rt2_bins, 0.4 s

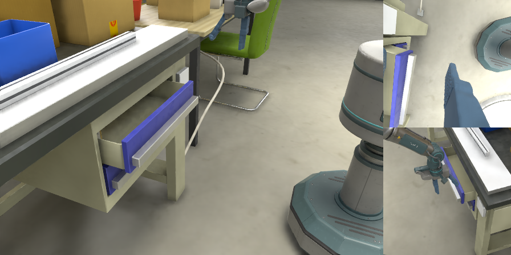R 108 -546 233, -2 -1 -100, 0 100 -1, 90. Camera 1140 -294 535, -79 -33 -52, -39 92 1

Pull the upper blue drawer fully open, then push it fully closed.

0 163 132 97 105 162 128 40
